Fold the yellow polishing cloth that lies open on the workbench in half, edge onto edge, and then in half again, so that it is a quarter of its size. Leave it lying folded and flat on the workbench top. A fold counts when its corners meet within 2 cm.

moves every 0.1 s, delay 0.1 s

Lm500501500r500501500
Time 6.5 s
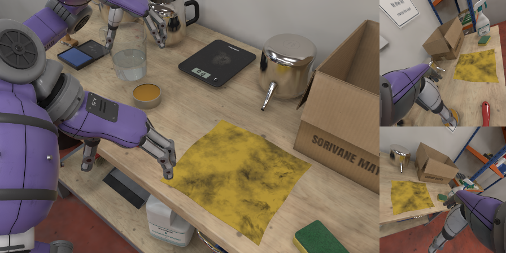C545 R477601333500600500600500508096t515488623i521606624m504606625r487607622e451593268 L469606424500600500400500492096t515512623i521394624m504394625r487393622e420610470

R500501501t500506501i500494501m500494500r500494500 L502501500t500494501i500506501m500506500r500506500
R501503503500501500500t500511501i500489501m500488500r500488500e499497500 L504502500500501500500t500489501i500511501m500512500r500512500e498499501
R502506506500503500500t500511501i500488501m500488500r500488500e497494500 L508506499500503500500t500488501i500512501m500512500r500512500e495498503
R503509509500504500500t500512500i500488500m500488500r500488500e497491501 L512509499500504500500t500487500i500512500m500512500r500512500e494498503
R505513513500506500500t500512500i500489500m500488500r500488500e499491505 L517512498500506500500t500488500i500511500m500512500r500512500e495500503
R507516516500507500500t500512500i500490500m500488500r500488500e501490509 L522514498500508500500t500488500i500510500m500512500r500512500
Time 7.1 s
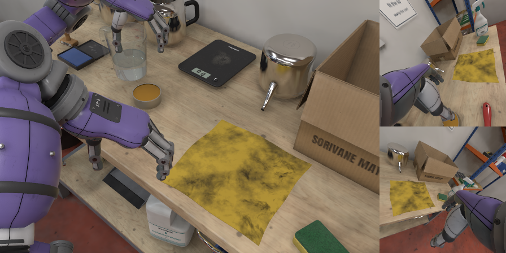C545 R477604336500600500600500504071t515503624i521589626m504590625r488590622e450590269 L473609423500600500400500496070t515496624i521411626m504410625r488410622e418609471

R508521519500509500500t500512500i500489500m500488500r500488500e502490512 L526518499500509500500t500488500i500511500m500512500r500512500
R508520521500509500500t500501500i500498500m500497500r500495500e503489516 L529519498500509499500t500498500i500501500m500501500r500505500
R508522522500510500500t500507499i500496499m500498499r500495500e504489518 L530520497500510499500t501488498i500507499m500503499r500504500
R509523522501510500500t500501500i500496500m500497500 L530520496500510499500t500498500i500505500m500504500r500503500
R509523522501510499500t500504500i500495500m500495500r500497500 L530520497499510500500t500497500
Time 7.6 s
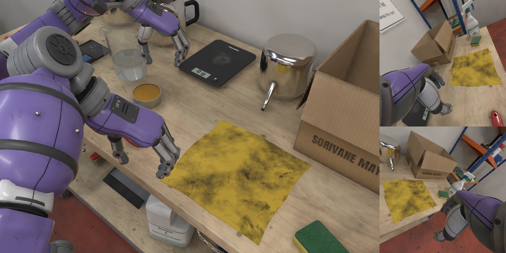C545 R482614347500600500599500488047t515516624i521578625m504579625r488577622e452585278 L487618422500600500401500513043t516481624i521423625m504421625r488423622e422614469

R508524521500510500500t500504500m500499500 L530521498500510500500t500497500i500502500m500501500
R507523521500509500500t501516497i500492498m500497499e509501525 L529520498500510499500t501486498i500507499m500503499
R507523521500509500500t500502500i500498500m500499500e505494525 L529520498500510499500t500501500i500499500m500501500
R507522521500510499500t500497501i500502501 L530520497500510500500i500498500
R508522521500510499500i500504501e506499527 L530520497500510500500
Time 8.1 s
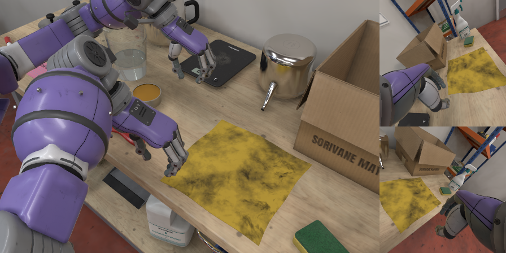C545 R485625356500600500596500473031t516526623i521570624m504574625r488575622e456586288 L501627421500600500404500529030t516473623i521429625m504426625r488425622e427618466

R507524520500510500500 L530521496500510499500
R507523521500510500500e505505528 L530521496500510499500
R507522521500509500500e502500528 L528520496500509499500
R507520519500508500500 L526518497500509499500
R507516516501507499500 L523514497500508499500
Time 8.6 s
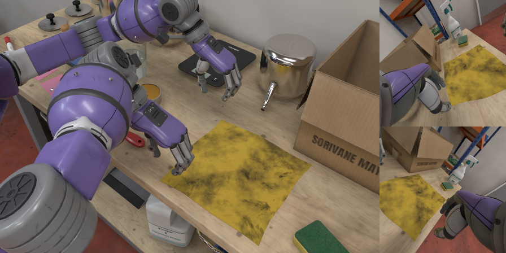C545 R489637367499600500590500456039t515520625i521574626m504574625r488575622e459587304 L516638419499600500411500545040t515481624i521426625m504426625r488425622e435622458

R505515512501506500500 L518513498500506500500
R504511509500505500500 L513509499500504500500
R502507507500503500500 L509506500500503499500
hold
R500501501
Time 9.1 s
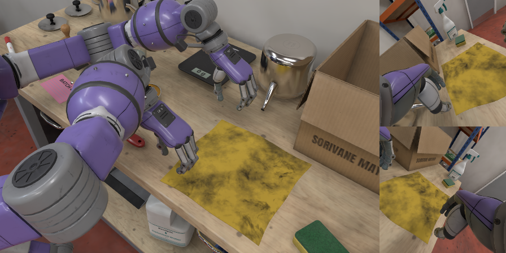C545 R492644374500600500585500447039t515520625i521574625m504574625r488575622e460590313 L525644418500600500416500555040t515481624i521426625m504426625r488425622e441624452

L500500499
hold
L500500500
Le499494501
Le497486504
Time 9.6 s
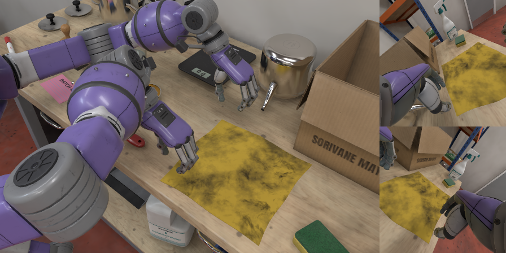C545 R492644374500600500585500447039t515520625i521574625m504574625r488575622e460589313 L525644418500600500416500555040t515481624i521426625m504426625r488425622e441623452

L501499500500500500500e496480507
Re499501501 Le495480507
Le495480505
L500497500e494478504
Le495481503
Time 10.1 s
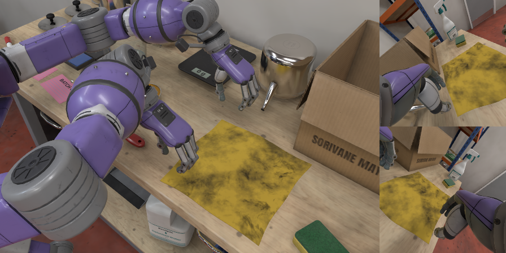C545 R492644374500600500585500447039t515520625i521574625m504574625r488575622e460589313 L526644418500600500416500555040t515481624i521426625m504426625r488425622e439615454

Le496479501
Re500504501 Le496480500
Le496479499
Le497482498
Le497481497
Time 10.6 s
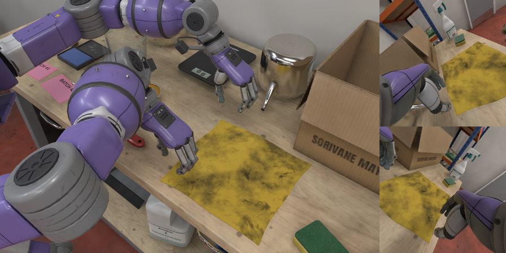C545 R492645374500600500585501447039t515520625i521574625m504574625r488575622e460590313 L526645418500600500416500555040t515481624i521426625m504426625r488425622e437605455

L500498500
hold
hold
hold
hold
R500502500 L500502500
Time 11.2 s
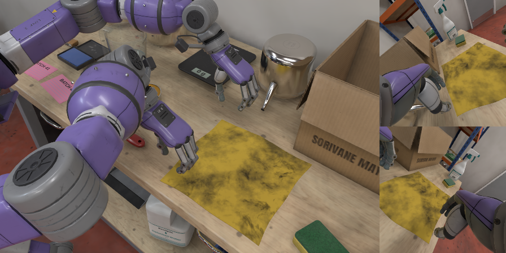C545 R492644374500600500585500447039t515520625i521574625m504574625r488575622e460589313 L526644418500600500416500555040t515481624i521426625m504426625r488425622e436600454

R500505500 L500505500
R500510500 L501510500
R500514501500501499500 L501514499
R500519501 L501519499
R500522501499500499500 L501523500500500499500
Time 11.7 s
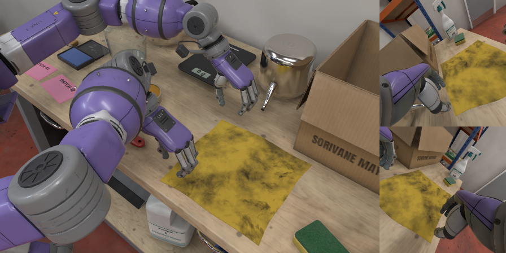C545 R492650374501600500584500446039t515520625i521574625m504574625r488575622e461592313 L526650418500600500416500555040t515481624i521426625m504426625r488425622e436602455

R500524500 L501523501499500499500e499507503
R500523500 L500522500
R499521499 L500520500
R499517500500500499500 L499519501500500499500
R500512500 L500513501
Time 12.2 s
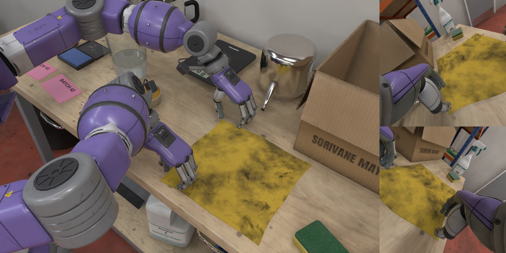C545 R492661374501600499584499447039t515520625i521574625m504574625r488575622e463597314 L526661418502600499416502555040t515481624i521426625m504426625r488425622e436607456

R500507500 L500508501
hold
hold
R500500500
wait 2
R500501500 L499501500
R500502500 L499502500
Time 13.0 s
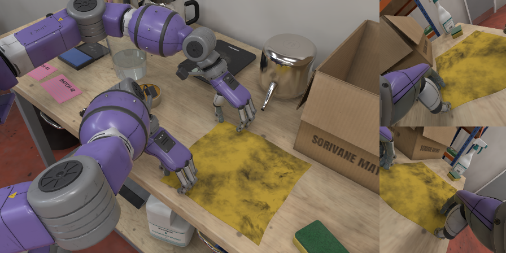C545 R492663374502600499584498447039t515520625i521574625m504574625r488575622e463598315 L526663418502600499416502555040t515481624i521426625m504426625r488425622e436608456

R500503500 L499503499
R500504500 L499503498
R500503500 L499503499
R500502500
hold
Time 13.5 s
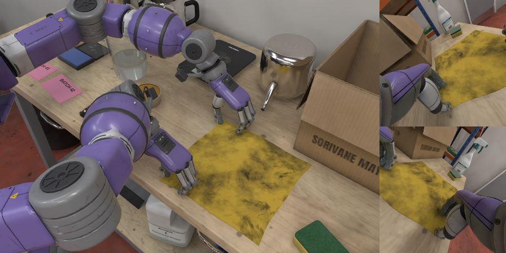C545 R492664374502600499584498447039t515520625i521574625m504574625r488575622e463599315 L526664418502600499416502555040t515481624i521426625m504426625r488425622e436608457

R500502500t500499500
Lt499500501
hold
Rt500503500i500497500m500498500r500497500 Lt500498500i500502500m500503500r500503500
Rt500505500i500495500m500495500r500495500 L500502500t500495500i500504500m500505500r500505500
Ri500495500r500495500 Lt500495500i500504500m500505500r500505500
Rt500505500i500495500m500495500r500495500 Lt500495500i500504500m500505500r500505500
Rt500505500i500495500m500495500r500495500 Lt500495500i500504500m500505500r500505500
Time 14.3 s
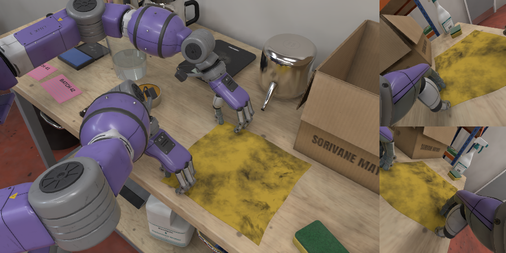C545 R491664374502600500584498447030t515524625i521568626m504569625r488569622e463599315 L525664418502600499416502555030t515477625i521430625m504432625r488431622e436608457

Rt500505500i500494500m500495500r500495500 Lt500495500i500504500m500505500r500505500
Rt500505500i500494500m500495500r500495500 Lt500495500i500504500m500505500r500505500
Rt500505500i500494500m500495500r500495500 Lt500494500i500504500m500505500r500505500
Rt500505500i500494500m500495500r500495500 Lt500494500i500504500m500505500r500505500
Rt500505500i500494500m500495500r500494500 Lt500494500i500504500m500505500r500505500
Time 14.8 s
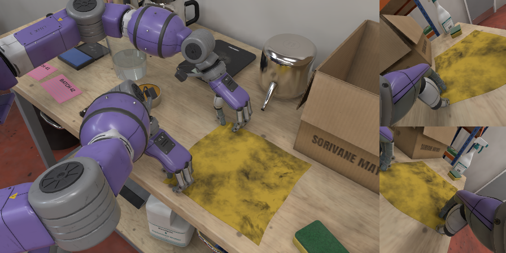C545 R491664374502600500584498447017t515529625i521560626m504562625r488562622e463599315 L525664418502600499416502555018t515471625i521436625m504439625r488438622e436608457

Rt500506500i500494500m500495500r500494500 Lt500494500i500505500m500505500r500505500
Rt500506500i500494500m500495500r500494500 Lt500494499i500505500m500505500r500505500
Rt500506499i500493499m500495500r500494500 Lt500493499i500505500m500505500r500505500
Rt500507500i500493499m500495500r500494500 Li500505500m500505500r500506500
Rm500495500r500494500 Lt500495500i500505500m500506500r500506500
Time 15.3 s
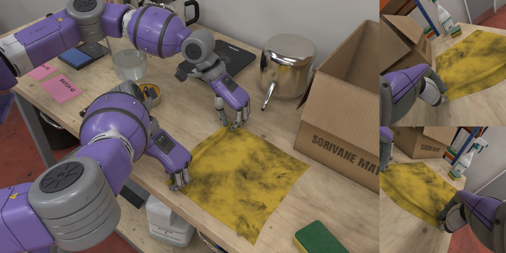C545 R492664374502600500584498447001t515536625i521551626m504553625r487551622e463599315 L525664418502600499416502555001t515462624i521444625m504447626r488447622e436608457

Rt500507500m500495500 Lt500496500i500505500m500506500r500506500
Rt500502499i500498500m500494500 Lt500495500i500506499
Rt500509497i499495498m500498498 Lt500493500i500507499m500502499
Rt501514496i499492497m500498498 Lt501494498i500504499m500503498
Rt501517495i499491497m500498498 Lt501489496i499507498m500506498
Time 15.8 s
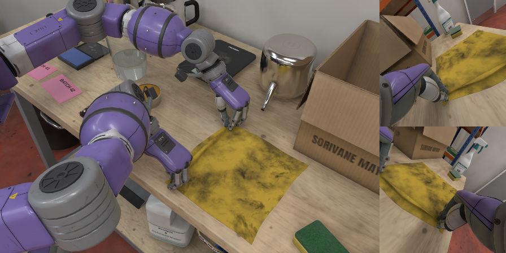C545 R492664374502600500584498447000t515538625i521550626m504550625r488547622e463599315 L525663417502600499416503555000t515461626i522448626m504450627r488453622e436608457

Lt501483494i499510496m501507497
Lt501482495
hold
hold
hold
Rt502523492i498487495m501495498 Lt502476491i497514494m500509495
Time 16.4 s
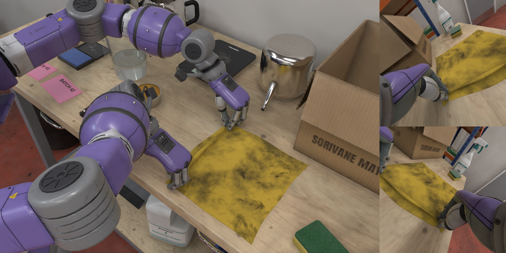C545 R491664374502600500584498447000t515538626i522550625m504550625r488547622e463599315 L525663418502600499416503555000t515460626i522448626m504450627r488453622e436608457

Rt503532486i497482492m501492496 Lt503466486i497520492m501511494
Rt504534484i496481491m501491495 Lt504464484i497521491m501512494
Li499522490
Lm498512493
hold
hold
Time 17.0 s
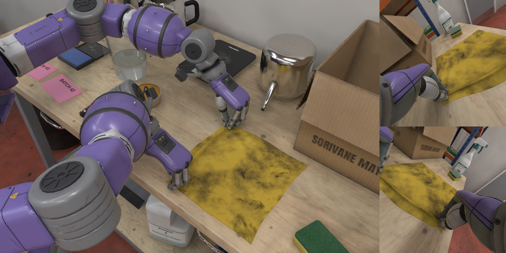C545 R492664374502600500584498446000t514541625i522550625m504550625r488547622e463599315 L526663418502600499416503555000t515460626i521450625m507451627r488453622e436608457

hold
R500500500 L500500500
hold
hold
hold
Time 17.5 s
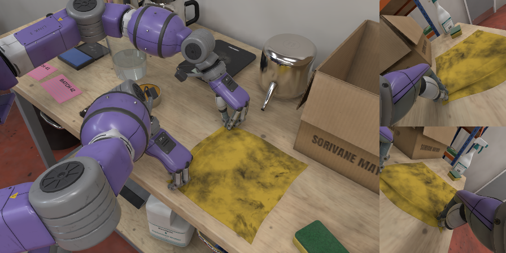C545 R492664374502600499584498446000t514541625i522550625m504550625r488547622e463599315 L525663417502600499416502555000t515460626i521450625m508451627r488453622e436608457

hold
hold
hold
hold
R500501500
hold
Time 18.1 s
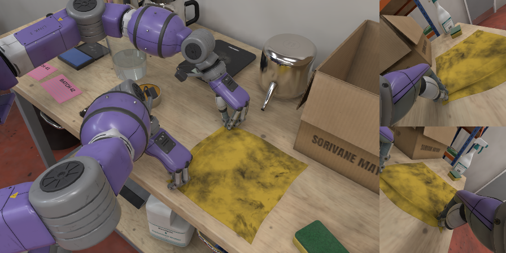C545 R492664374502600499584498447000t514541625i522550625m504550625r488547622e463599315 L525663417502600499416502555000t515460626i521450625m508451627r488453622e436608457

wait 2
R499499500 L500499501
R499497500 L500497501
R499493501500500499500 L499493502500500499500
R498490501 L497490503
R496486502499500499500 L496486503499500499500
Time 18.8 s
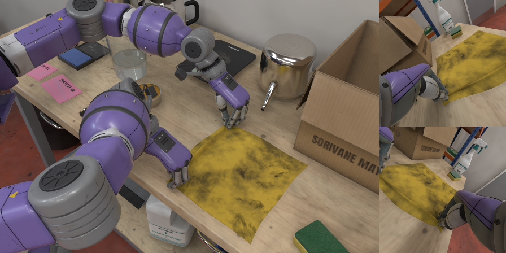C545 R491662374503600500584498447000t514541625i522550625m504550625r488547622e463597315 L525662418503600499416503555000t515460626i521450625m508451627r488453622e435607458

R496483502499500499500 L495484503499500499500
R496481503499500499500 L496481504499500499500
R496481503499500499500 L496480504499500499500
R495481504499500499500 L496481504499500499500
R496483504499500499500 L497483503499500499500
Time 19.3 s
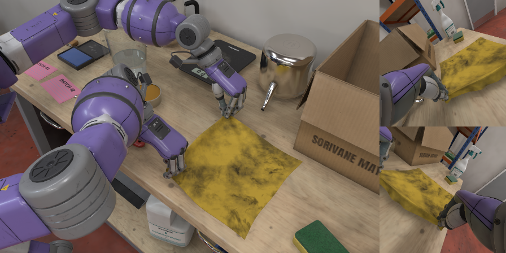C545 R489653376505600498584495447000t514541625i522550625m504550625r488547622e461592317 L523653420505600497416505555000t515460626i521450625m508451627r488453622e431604460

R496485503499500499500 L498484503
R497488502 L498487503500500499500e496493502
R497491502 L498492502
R498494501 L499495501
L499499501
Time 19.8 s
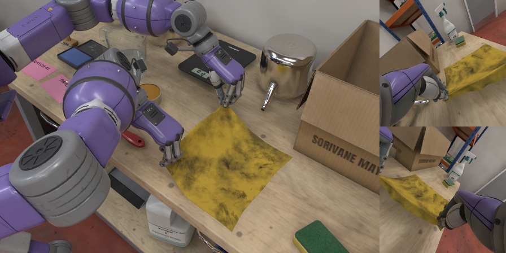C545 R488646377506600497584494447000t514541625i522550625m504550625r488547622e460589318 L522646421506600497416507554000t515460626i521450625m508451627r488453622e430602461

hold
R500500500
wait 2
R498500501 L499500501
R496500503 L496500503
R493500507 L492499506
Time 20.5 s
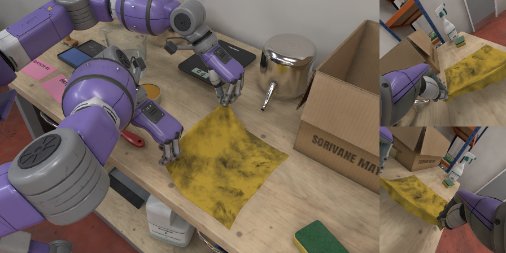C545 R487646378506600497584494447000t514541625i522550625m504550625r488547622e460589318 L521646421506600497416507554000t515460626i521450625m508451627r488453622e429602462

R490500510e495495511 L490499509
R486500512 L487500512e486501511
R483500514500500499500e497502514 L483501514
R481500515 L482500516e480500513
R481503515 L481503516
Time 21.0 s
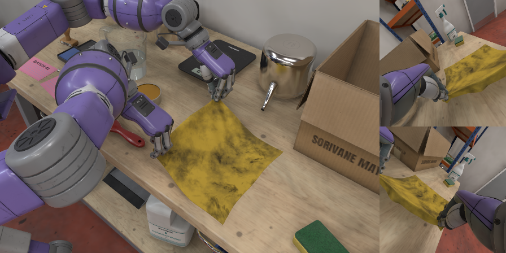C545 R481646384506600497584493447000t514541625i522550625m504550625r488547622e458589325 L514646427506600497416507554000t515460626i521450625m508451627r488453622e422603468

R483497515 L483497516
R483500514 L482500516
R484500513 L484500515
R487500510 L488499511
R491500507 L492499507
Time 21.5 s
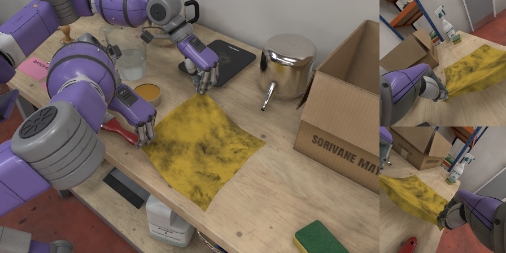C545 R472646391507600497584493447000t514541625i522550625m504550625r488547622e455589333 L506646434506600497416507554000t515460626i521450625m508451627r488453622e413605473

R495500504 L495499504
L499499502
R502499499500500501500 L503499499
R505498496 L506498496
R507497493501500501500 L507498494500500501500
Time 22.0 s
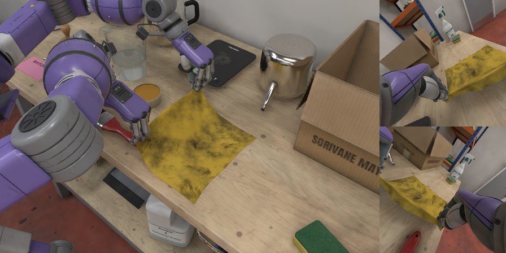C545 R471646392506600497584494447000t514541625i522550625m504550625r488547622e455589333 L505646436506600497416507554000t515460626i521450625m508451627r488453622e413605473

R509497491501500502500 L509497491501500502500
R511497489501500502500 L512498489
R514498487501500502500 L515499487502500502500
R515499486501500502500 L516500486502500502500
R516499485501500502500 L517499486502500502500e520492485
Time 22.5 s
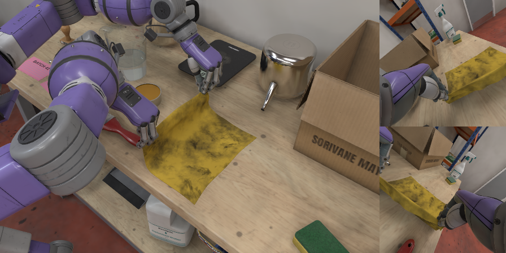C545 R476644387503600499584497447000t514541625i522550626m504550625r488547622e458588326 L510645430503600498416503555000t515460626i521450625m508451627r488453622e421602468

R517500485501500502500e503496482 L517500487501500502500
R517501485502500502500e501492483 L518500487501500502500
R517502485502500502500 L518502486501500502500
R516506485502500503500 L517505486502500502500
R516509485501500503500 L516507487502500502500
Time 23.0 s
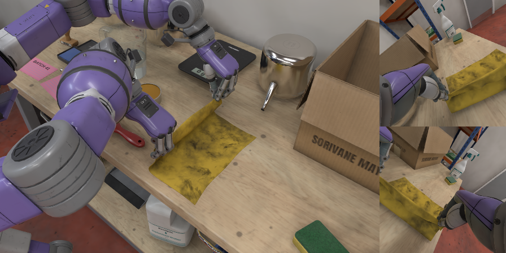C545 R485645379499600502584502446000t514541625i522550626m504550625r488547622e459587317 L519645423499600500416499555000t515460626i521450625m508451627r488453622e431600459

R515510487501500503500 L515509488502500502500
R514510488501500502500 L514509489502500502500
R512510490502500502500 L512509490502500502500
R510510491 L510510491
R508509493501500501500 L508509493501500501500
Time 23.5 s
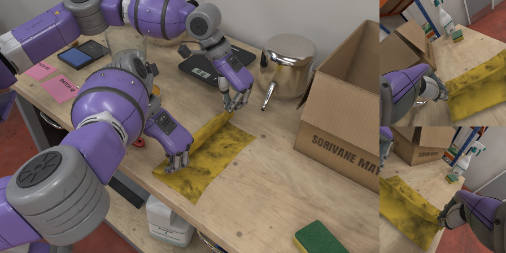C545 R491649374495600504584507447000t514542625i522550626m504550625r488547622e461591311 L525649418495600504416493555000t515460626i521450625m508451627r488453622e438601452

R507508495500500501500 L507508495
R505506497500500501500 L505506497
R503504498 L503504498
hold
hold
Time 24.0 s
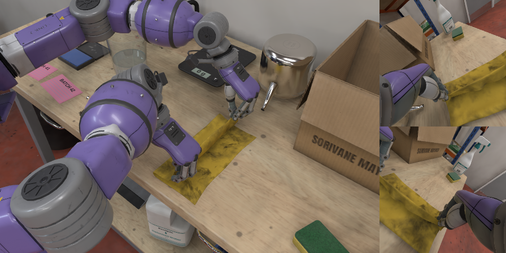C545 R495653371493600505584509447000t514542625i522550626m504550625r488547622e462593309 L528653415493600504417492555000t515460626i521450625m508451627r488453622e442603448

hold
R500502499 L502501499
R501503498 L503502498
R503506496499500499500 L505505496500501499500
R505509495499500498500 L506508495499501498500
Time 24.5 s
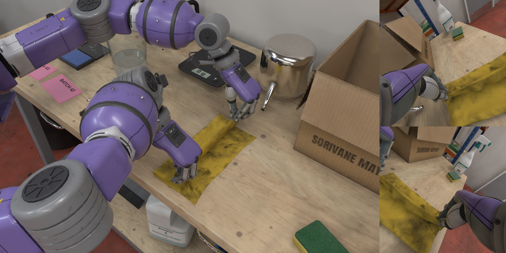C545 R495654371493600505584508447000t514542625i522550626m504550625r488547622e462593309 L529653414494600504417492555000t515460626i521450625m508451627r488453622e442603448

R505512495498500497500 L506511495498502498500
R505513495498500497500 L506512495498502497500
R504512497498500497500 L505513496498501497500
R502512498498500497500 L504512497498501497500
R501510499 L502510499498501497500
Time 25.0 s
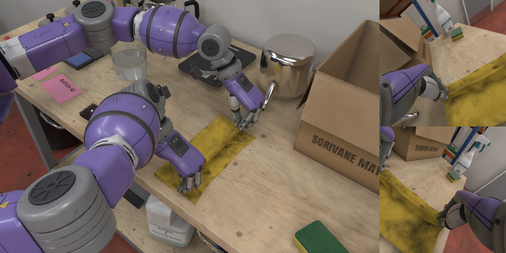C545 R498660369499600502584502446000t514542625i522550626m504550625r488547622e463596309 L532660411498600501418498557000t515460626i521450625m508451627r488453622e444608447

R501506499499500498500 L502506499
L501503500
R500501499
hold
hold
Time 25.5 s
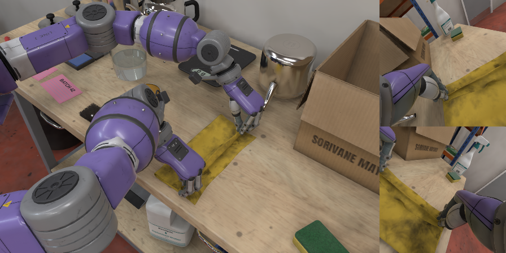C545 R498662368501600501584500446000t514542625i522550626m504550625r488547622e463597309 L533661411500600500418500558000t515460626i521450625m508451626r488453622e444609447

R502500497499501499500 L502502498499501498500
R505500495498502497500t503521490i498490495m500498497r499505500 L505502496498502497500t502475490i499510496m497506496r499494501
R507500495497501496500t501498498i499507500m500511500r499517502 L508502495497502496500t501499497i500491501m496490499r499485501
R507500495497500496500t501479500i500522500m500523501r499527502 L509500495497501496500t500516499i500479501m498482499r499477500
R508499494497500496500t501476501i499522500m500519501r500518500 L509499494497500496500t500518499i499476500m499480500r500483499
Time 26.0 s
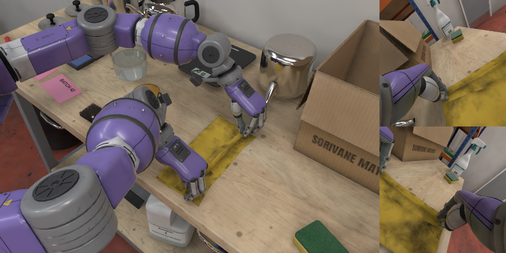C545 R500662367504600498584495445000t514541623i522555626m504557625r486559623e463597310 L535662410504600497420505559000t515460625i522446626m505446625r487443623e444611447

R507498495498500496500t500480501m500513500r501507498 L507498492497500496500t499520500i499483499m499487500r501492499e502500497
R505499497t500493500r501504498 L504499495t500510499m499491500r501493499
R502500499499500499500 Li500499500
R500501500 Lt500501500
hold
